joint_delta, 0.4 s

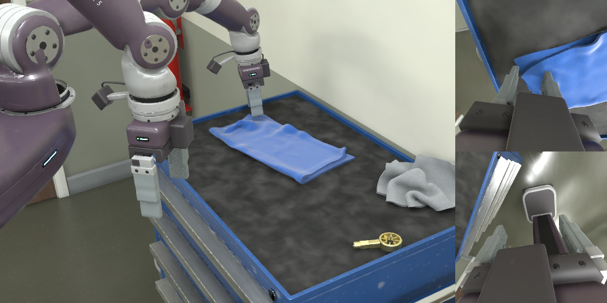R joints -41 29 3 112 0 36 41, 344 64 225, 0 0 -100, 0 -100 0, 94. L joints 68 82 5 37 4 52 -45, 292 723 42, 8 5 -100, 42 -91 -1, 43. Torso joints 930. Camera 685 -619 708, -29 82 -49, 95 30 -6

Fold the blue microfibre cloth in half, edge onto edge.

L502505500498500499498477
